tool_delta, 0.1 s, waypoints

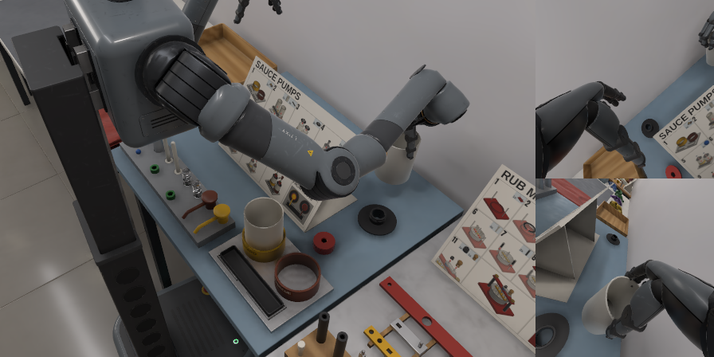R 335 905 962, 0 100 0, -34 0 94, 89, tips 17 -6 123, 29 101 125, 6 99 125, -17 97 121. L -29 715 1252, 0 100 0, -88 0 -48, 96, tips 17 13 122, 29 -106 123, 6 -107 125, -18 -107 121. Base. Camera 1967, 0 74 68, 100 0 0

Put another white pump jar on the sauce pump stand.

R506396500500500507486t502529502i499483503m499485500r500500500 L501500500500500500500 B500500500
